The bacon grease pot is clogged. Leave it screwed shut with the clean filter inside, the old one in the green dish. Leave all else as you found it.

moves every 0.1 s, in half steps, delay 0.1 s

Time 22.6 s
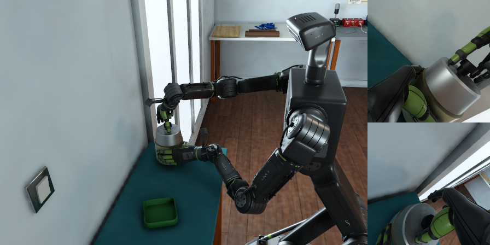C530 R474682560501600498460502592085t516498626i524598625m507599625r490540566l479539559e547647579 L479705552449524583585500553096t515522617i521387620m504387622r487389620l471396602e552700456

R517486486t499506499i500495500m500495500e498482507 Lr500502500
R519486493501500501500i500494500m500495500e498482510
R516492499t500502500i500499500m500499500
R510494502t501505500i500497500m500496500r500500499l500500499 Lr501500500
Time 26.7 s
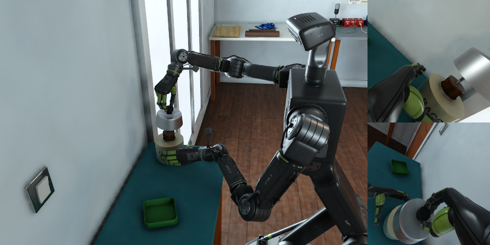C530 R479657563492600500434495425024t515526624i524569626m506562623r490543556l478542551e564635611 L485700544450526583585499552096t515533610i522374610m504376614r487377610l471383593e553701446

R516500543495530524500 L507458490482500490500t500501498e473484504
R517502541495528524500 L504454493481500488500m500498498l499496495e469482513
R517504541495528524500 L503452497479500487500e464480523
R517502541497528525500 L501450501479500487500e461476532
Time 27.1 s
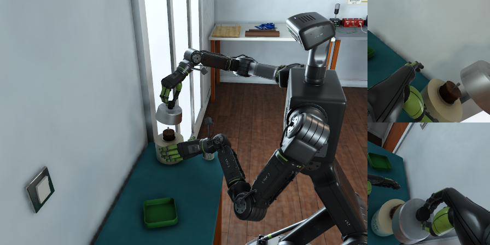C530 R482657573474597500422479442024t514526624i525568626m506562624r490543556l478542551e577639622 L486691542452541578585500552096t515535607i521371608m504371609r487371605l470378587e547697448

R517502541498528524500 L498448504481500488500
R516502543497528523500 L498448504481500488500
R516504543495528524500t504519495i497484495 L497450506478500488500
R516504540495528524500 L497454506478500488500
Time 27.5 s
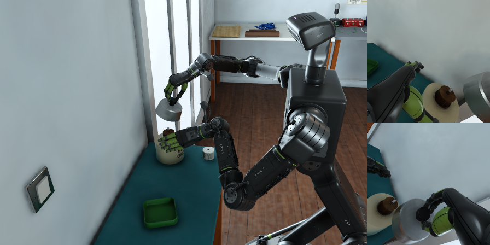C530 R484658582459591505416465458024t514526624i525568626m506562624r490543556l478542551e586642627 L486682543456555572585500552096t515535607i521371608m504371609r487371605l470377586e541693455

R516504540497528523500 L497462508481500488500
R514502541498530524500 L496470510481500488500e468460542
R516504540498528524500 L493486513481500488500
R513502534497526523500 L493498513485500490500
